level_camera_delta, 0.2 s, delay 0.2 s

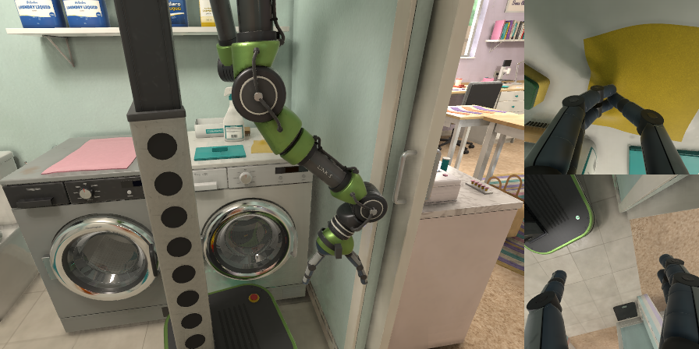R 180 551 564, 8 100 0, 100 -8 -2, 126, tips 0 -75 146, 12 74 147, -12 74 147. L 43 389 1349, 0 99 14, -2 14 -99, 0, tips 0 3 145, 12 -2 147, -12 -3 146. Base. Camera 1282, -1 41 91, 100 2 0

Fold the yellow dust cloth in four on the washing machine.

R500500500i500500500m500500500 L501498498502500500500t500486492i500511494m500512494 B500500500
